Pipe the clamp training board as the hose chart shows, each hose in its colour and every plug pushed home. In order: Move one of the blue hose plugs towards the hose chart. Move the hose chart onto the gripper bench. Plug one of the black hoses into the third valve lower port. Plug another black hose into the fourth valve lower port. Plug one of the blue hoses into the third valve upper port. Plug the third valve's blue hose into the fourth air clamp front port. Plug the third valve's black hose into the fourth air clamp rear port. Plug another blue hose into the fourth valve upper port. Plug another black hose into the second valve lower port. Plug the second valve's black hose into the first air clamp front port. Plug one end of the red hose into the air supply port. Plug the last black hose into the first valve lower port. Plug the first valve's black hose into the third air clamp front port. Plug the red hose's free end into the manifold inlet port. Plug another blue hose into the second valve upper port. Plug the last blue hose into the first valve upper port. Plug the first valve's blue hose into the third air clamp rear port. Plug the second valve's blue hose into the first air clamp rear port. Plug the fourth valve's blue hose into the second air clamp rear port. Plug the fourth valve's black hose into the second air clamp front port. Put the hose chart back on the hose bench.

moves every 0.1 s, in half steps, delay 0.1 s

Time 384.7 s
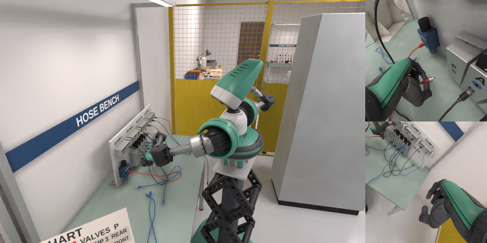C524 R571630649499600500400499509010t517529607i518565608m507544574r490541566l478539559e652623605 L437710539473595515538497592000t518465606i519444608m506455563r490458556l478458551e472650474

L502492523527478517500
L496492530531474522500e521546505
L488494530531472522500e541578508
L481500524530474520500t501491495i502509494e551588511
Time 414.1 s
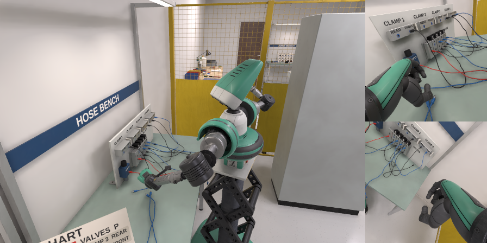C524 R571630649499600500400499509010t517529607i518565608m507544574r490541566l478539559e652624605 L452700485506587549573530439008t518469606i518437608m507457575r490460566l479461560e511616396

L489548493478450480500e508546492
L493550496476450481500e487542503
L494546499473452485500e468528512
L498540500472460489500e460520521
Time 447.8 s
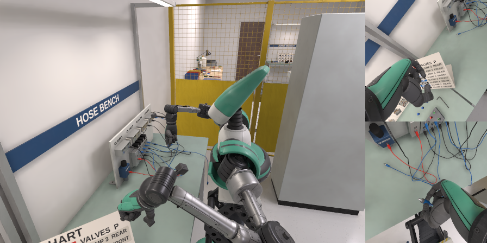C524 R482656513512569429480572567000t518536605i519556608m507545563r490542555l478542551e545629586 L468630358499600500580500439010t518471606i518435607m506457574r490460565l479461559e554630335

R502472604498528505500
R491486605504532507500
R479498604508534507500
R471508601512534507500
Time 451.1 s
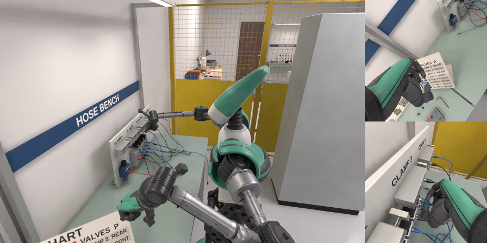C524 R435672585454588509527504596000t518536605i519556607m507545563r490543556l478542551e532634579 L468630358499600499580500439010t518471606i518435607m506457574r490460565l479461559e554630335

R494498501
R495496503
R495492503
R494488501
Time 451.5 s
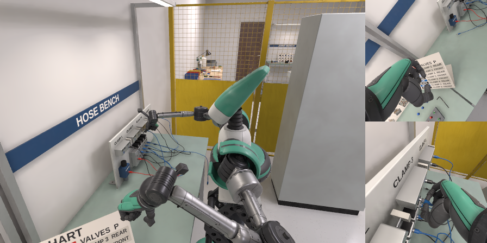C524 R434671585454588509528504596000t517536605i519556607m507545563r490543556l478542551e531634578 L468630358499600499579500439010t518471606i518435607m506457574r490460565l479461559e554630335

R494486501
R494486501
R492488502501500502500
R494490501
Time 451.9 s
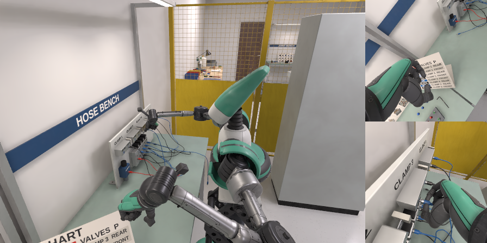C524 R434670585455589510528504596000t516536606i519556607m507545563r490543556l478542551e531634578 L468630358499600499580500439010t518471606i518435607m506457574r490460565l479461559e554630335

hold
hold
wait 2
R492492497
hold
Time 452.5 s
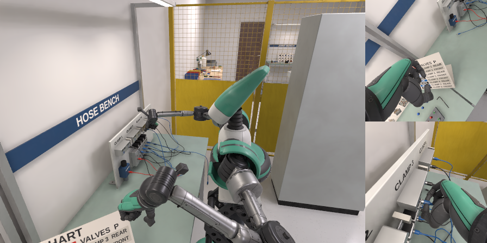C524 R434670586454588510528504596000t516536606i519556607m507545563r490543556l478542551e530634578 L468630358499600499580500439010t518471606i518435607m506457574r490460565l479461559e554630335

R487492497e491490495
R486494498
R484492499501500502500
R482494500
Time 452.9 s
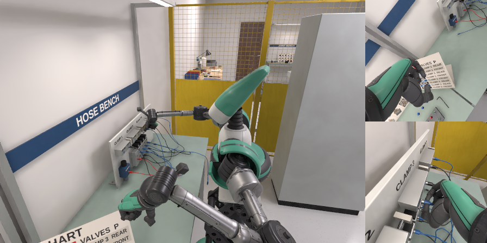C524 R433669586454588510528504596000t516536606i519556607m507545563r490543556l478542551e530633578 L468630358499600499579500439010t518471606i518435607m506457574r490460565l479461559e554629335

R479496502
R479496499
R482494500t505518489i504482488
hold
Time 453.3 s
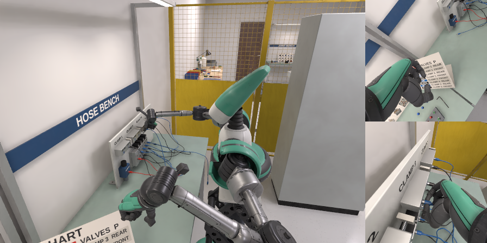C524 R432669586454588510529503596000t515536605i519556607m507545563r490543556l478542551e528633577 L468630358499600499579500439010t518471606i518435607m506457574r490460565l479461559e554629335

R490496498
R496496497
R502498495
R505496493
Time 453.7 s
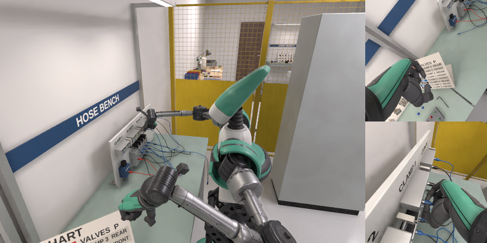C524 R432669586454588510528503596000t515536605i519556608m507545563r490543556l478542551e529633577 L468630358499600499580500439010t518471606i518435607m506457574r490460565l479461559e554629335

R505496493
hold
hold
hold
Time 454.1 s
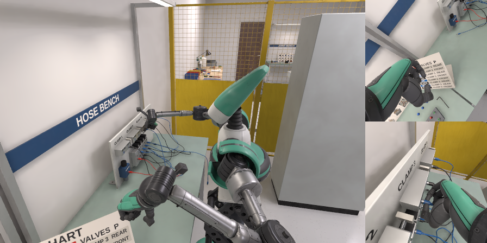C524 R432669585454588510528503596000t517536606i519556608m507545563r490543556l478542551e530633578 L467630358499600499580500439010t518471606i518435607m506457574r490460565l479461559e554629335

hold
hold
R502498499
hold
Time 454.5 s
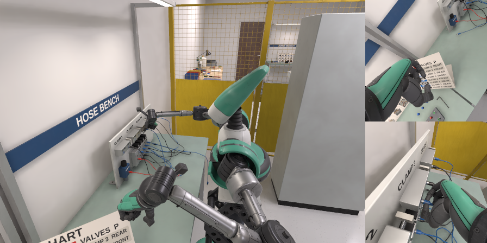C524 R432669585454588510528504596000t517536606i519556608m507545563r490543556l478542551e530633578 L467630358499600499580500439010t518471606i518435607m506457574r490460565l479461559e554629335

hold
hold
R502498499t502518488
hold
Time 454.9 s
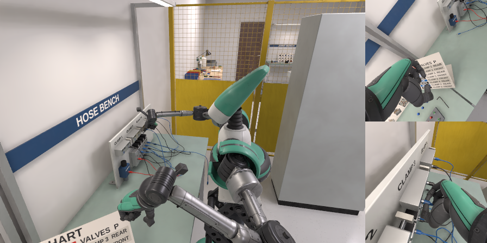C524 R432669585454588510528504596000t517536606i519556608m507545563r490543556l478542551e530633578 L468630358499600499580500439010t518471606i518435607m506457574r490460565l479461559e554629335

hold
R502498499
Rt502513493i503486492
Rt501504498i501496498
Rt500499500i500501500
Rt500499500
Rt500498500i500501499
Rt500497499i500501499
